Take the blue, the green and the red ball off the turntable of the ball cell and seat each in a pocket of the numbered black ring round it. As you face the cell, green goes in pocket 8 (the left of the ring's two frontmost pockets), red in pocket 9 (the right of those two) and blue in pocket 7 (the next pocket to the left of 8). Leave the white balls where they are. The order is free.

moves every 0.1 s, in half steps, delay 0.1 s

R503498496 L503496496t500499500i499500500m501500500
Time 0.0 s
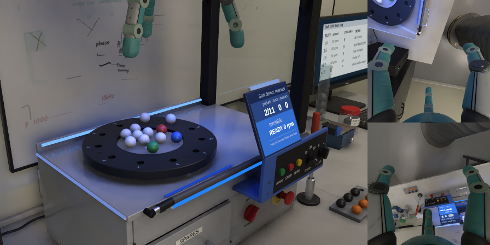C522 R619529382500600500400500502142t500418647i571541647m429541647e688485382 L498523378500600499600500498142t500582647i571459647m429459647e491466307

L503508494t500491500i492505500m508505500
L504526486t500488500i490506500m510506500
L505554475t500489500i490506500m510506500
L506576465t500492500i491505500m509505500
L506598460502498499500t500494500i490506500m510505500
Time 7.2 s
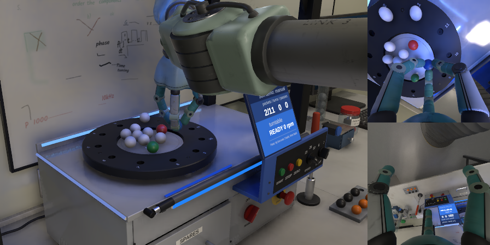C522 R619530382500600499400500502142t500418647i571541647m429541647e688485382 L498578448499598519591494540017t500516646i515491646m485492646e511524366

L447496410485494501500
L437496395481494499500
L437498395481494499500
L445504407481496499500
L462516430487496500500
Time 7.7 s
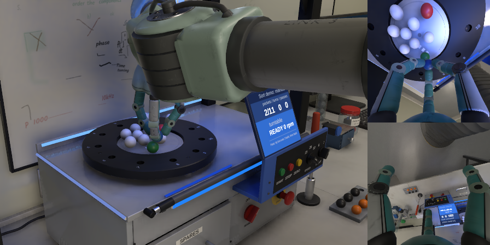C522 R619529381500600500400500502142t500418647i571541647m429541647e688485382 L486578429498600507589499545017t500516646i515491646m485492646e499523354

L477526453491498500500i490507494
L491528475
L501520488
L503510494
hold
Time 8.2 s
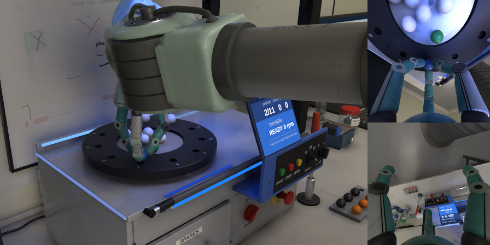C522 R619530382500600499400500502142t500418647i571541647m429541647e688485382 L482583422498600502589501546017t500516646i515491646m485492646e497525350

hold
hold
Lt500494497i493505496m508504496
L503496496t500498499i497502499m503501499
L503494496t500501500i501500500m499500500
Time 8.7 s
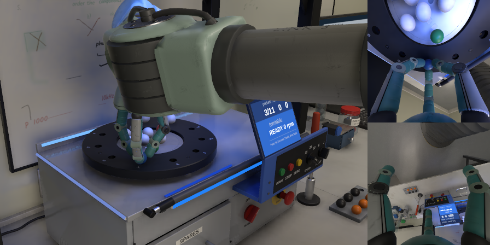C522 R619530382500600499400500502142t500418647i571541647m429541647e688485382 L482584422498600502589501546017t500516646i515491646m486491646e496525350

L501490497t500502500i502499500m498499500
L501482497t500503500i502498500m497498500
L502474499500498500500t500504500i503498500m496498500
L510464515501492502500t500508500i505497500m494497500
L518460533501484506500i505498500m495497500
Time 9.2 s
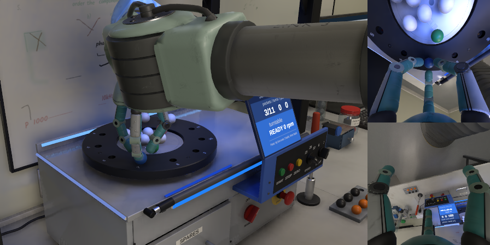C522 R619530382500600499400500502142t500418647i571541647m429541647e688485382 L482581422498600502588501547028t500522646i519489646m481489646e497523351

L525472555500476509500
L527486563500474509500
L525494559500476509500i501499500
L522496545502480508500
L516496525
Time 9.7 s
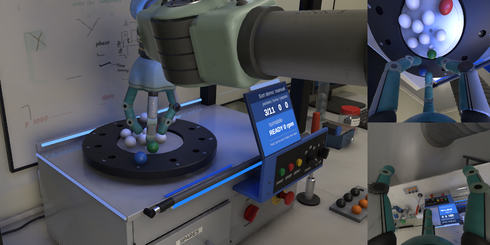C522 R619530382500600499400500502142t500418647i571541647m429541647e688485382 L486577434492600501580505560036t500526646i523487646m477487646e506521362

hold
hold
hold
hold
hold
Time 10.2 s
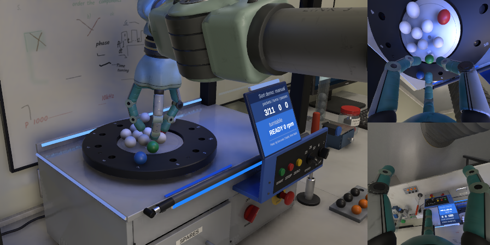C522 R619529381500600500400500502142t500418647i571541647m429541647e688485382 L487577436491600502577506563036t500526646i523487646m477487646e510520366

hold
hold
L503520496
L504542498
L504546498
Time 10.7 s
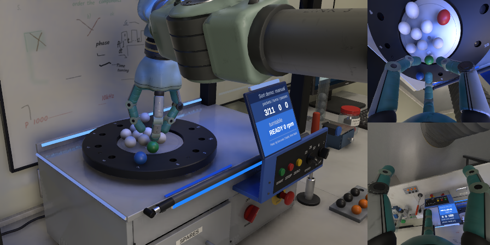C522 R619529382500600500400500502142t500418647i571541647m429541647e688485382 L487581437491600502577506563036t500526646i523487646m477487646e511522367

L504534498
L503514496
hold
hold
hold
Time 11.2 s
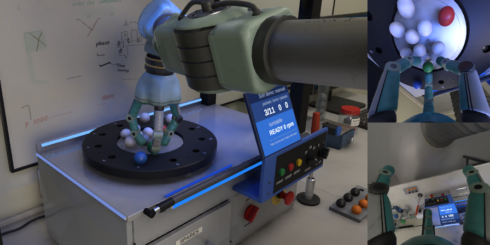C522 R619530382500600499400500502142t500418647i571541647m429541647e688485382 L486586437491600502577506563036t500526646i523487646m477487646e513524367

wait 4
L506496494
hold
L505496493
hold
hold
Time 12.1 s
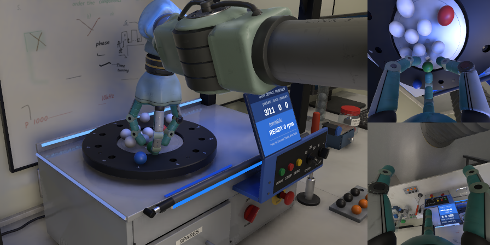C522 R619530382500600499400500502142t500418647i571541647m429541647e688485382 L487586437491600502577506563036t500526646i523487646m477487646e512524367

hold
L502496492t500495500i496502500m504502500
L503494489
Lt500495500i496502500m504502500
Lt500495500i496503500m504502500
L503496494t500496500m504502500
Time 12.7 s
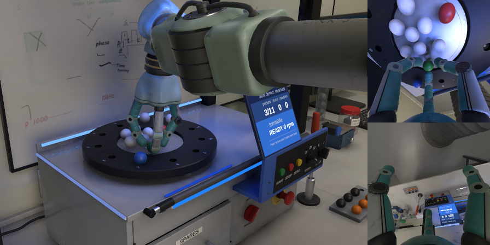C522 R619530382500600499400500502142t500418647i571541647m429541647e688485382 L487585436491600502577506563027t500521646i519489646m481489646e511524366

Lt500495500i496503500m504502500
L504486495t500495500i496502500m504503500
L504476495t500498499i496502498m503502498
L503462494t500493496i490506494m510506494
L504456491t500489494i485509491m515509491
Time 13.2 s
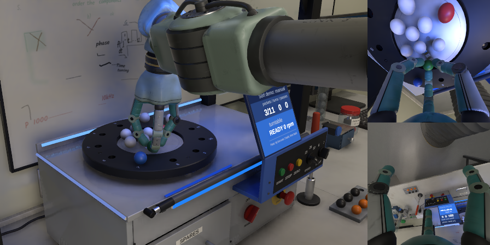C522 R619530382500600499400500502142t500418647i571541647m429541647e688485382 L487583436491600502577506563020t500517647i516490647m484490647e510523365

L502466492t500488493i485509491m516509491
L503480494t500488494
L504492495
Lt500489495
hold
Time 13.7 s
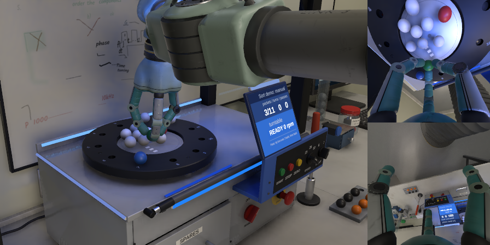C522 R619529382500600500400500502142t500418647i571541647m429541647e688485382 L487579436491600502577506563018t500516646i515491646m485491646e509521365

L508496494500498500500
L520496478501494497500
L536496460501490493500e463506461
L548498445502486490500
L552502440502484487500
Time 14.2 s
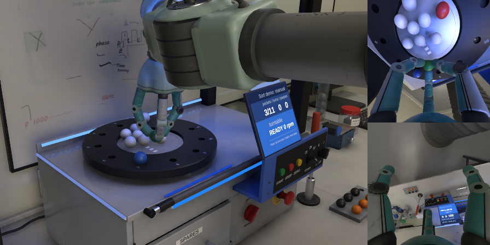C522 R619530382500600499400500502142t500418647i571541647m429541647e688485382 L489579433492600502575505565018t500516646i515491646m485491646e505522361

L542514452502486490500
L529526469501490493500
L515526485500494496500
L505520493
hold
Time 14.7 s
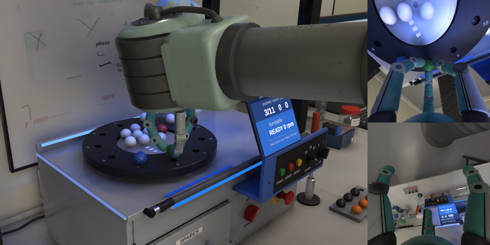C522 R619530382500600499400500502142t500418647i571541647m429541647e688485382 L497583425498600503569499572018t500516646i515491646m485491646e498526352

hold
hold
hold
hold
hold
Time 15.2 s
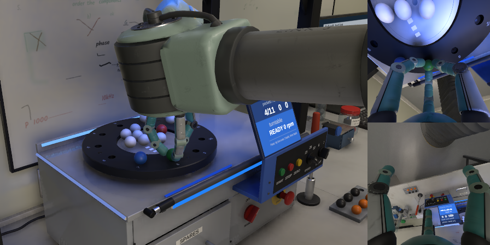C522 R619529382500600500400500502142t500418647i571541647m429541647e688485382 L497584425499600503569499572018t500516646i515491646m485491646e498526352

hold
L502498499
hold
L502496499
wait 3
L503500496t500491496i489506494m511506494
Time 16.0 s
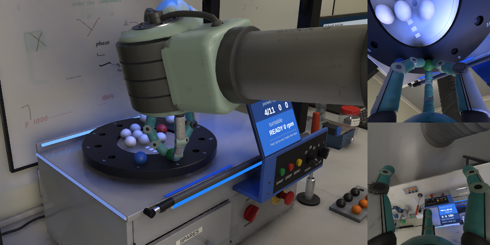C522 R619530382500600499400500502142t500418647i571541647m429541647e688485382 L497584425499600502569499572018t500516646i515491646m485491646e498526352

Lt500497499i496502499m504502499
Lt500501500i501500500m499500500
L503494496t500502500i502499500m498499500
L504486498t500503500i503499500m497498500
L503474501501500502500t500503500i502499500
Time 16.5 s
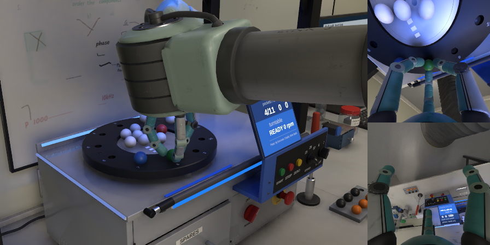C522 R619530382500600499400500502142t500418647i571541647m429541647e688485382 L497584425498600502569499572023t500519646i518490646m483490646e498526352

L500460513505496504500t500503500
L499452532511492508500t500503500i501499500m499499500
L497456563518488513500i501499500m499499500
L493468588525484516500
L492484600527482520500m499500500
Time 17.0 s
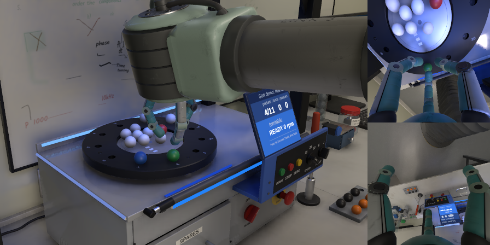C522 R619529381500600500400500502142t500418647i571541647m429541647e688485382 L496576435492599511565497576029t500523646i520489646m481488646e502523357

L489496599527482520500e561496563
L488502588524484519500e561494558
L487502573522486515500e556496549
L492502557518488513500
L497502540515492510500
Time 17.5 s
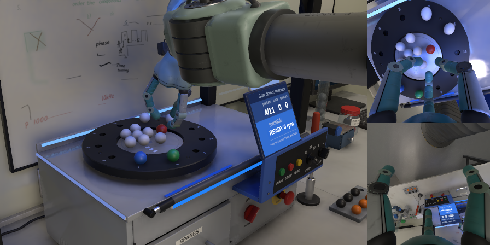C522 R619530382500600499400500502142t500418647i571541647m429541647e688485382 L492577454478594525556491583029t500523646i520489646m480488646e513522368

L502500521
L504498507505498504500
hold
hold
hold
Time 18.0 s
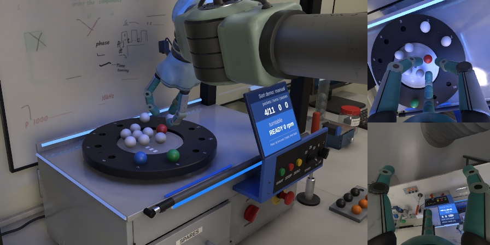C522 R619530382500600500400500502142t500418647i571541647m429541647e688485382 L492577458474592528554489583029t500523646i520489646m480488646e515523370

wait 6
L503496494
hold
hold
L502496495
hold
hold
L496512497
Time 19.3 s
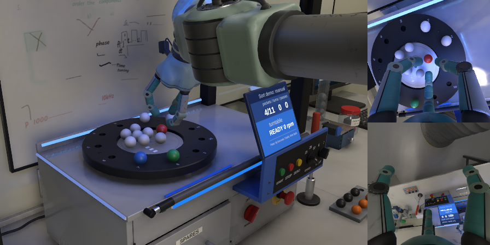C522 R619530382500600499400500502142t500418647i571541647m429541647e688485382 L492577458474592528554489583029t500523646i520489646m480488646e515523370

L491530500499500498500
L490538503
L493532504
L496518500
L501508497
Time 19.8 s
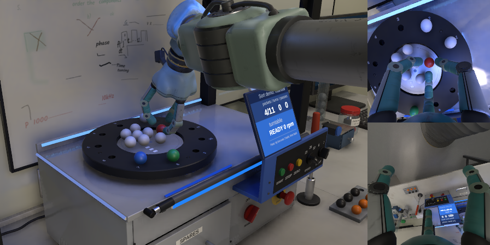C522 R619530382500600499400500502142t500418647i571541647m429541647e688485382 L490583459475593528554490583029t500523646i520489646m480488646e519525372

hold
L503498494
hold
hold
hold
hold
